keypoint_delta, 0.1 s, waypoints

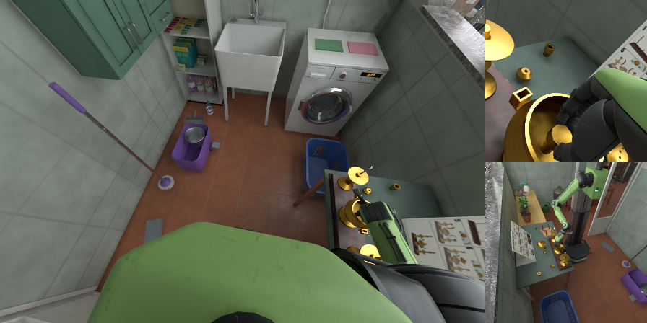R 517 710 136, 2 100 4, 99 -3 17, 23, tips 11 27 125, 24 64 125, 6 64 124, -10 43 55. Base. Camera 886, 0 88 48, 100 0 0

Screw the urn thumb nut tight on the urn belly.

R498501499493501499508500501t500496499i500505499m500505500r500500500 B500500500
